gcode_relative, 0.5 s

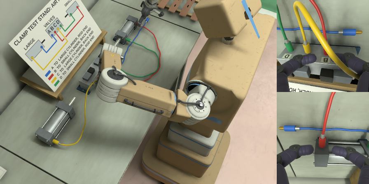R 496 -251 75, 29 2 -96, -2 100 1, 31, tips 0 -24 130, 0 23 131. L 494 157 77, 31 -17 -93, 2 98 -18, 23, tips 0 21 130, 0 -19 131. Base. Camera -11 786 1254, 23 -46 -86, -89 -46 1

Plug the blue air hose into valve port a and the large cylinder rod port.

T1 G91 G1 X-26.9 Y-20.7 Z2.3 A-0.6 B-0.5 C-19.7 S30.3
T2 G91 G1 X-26.5 Y15.9 Z0.8 A2.4 B0.0 C8.1 S21.6
T2 M100 (thumb) 0.0 -1.1 0.0
